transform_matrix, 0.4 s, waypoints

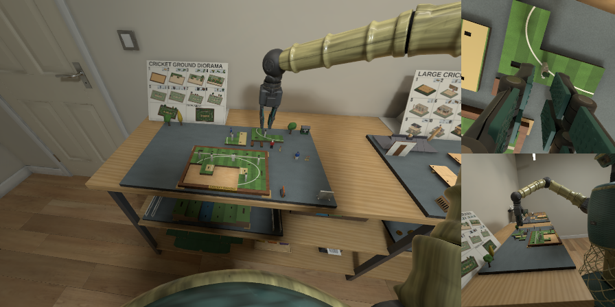R 757 -240 108, -1 1 -100, -22 -97 0, 19. Base. Head -7 42. Camera 134 -11 511, 74 -9 -67, -12 -99 0
matrix: 0.975 -0.224 -0.010 0.757 -0.224 -0.975 0.006 -0.240 -0.011 -0.004 -1.000 0.108; gripper: 0.019
base: 0.000 0.000 0.000
head: -0.123 0.732

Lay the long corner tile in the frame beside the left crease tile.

matrix: 0.975 -0.221 -0.001 0.780 -0.221 -0.975 0.002 -0.251 -0.001 -0.002 -1.000 0.092
head: -0.121 0.733
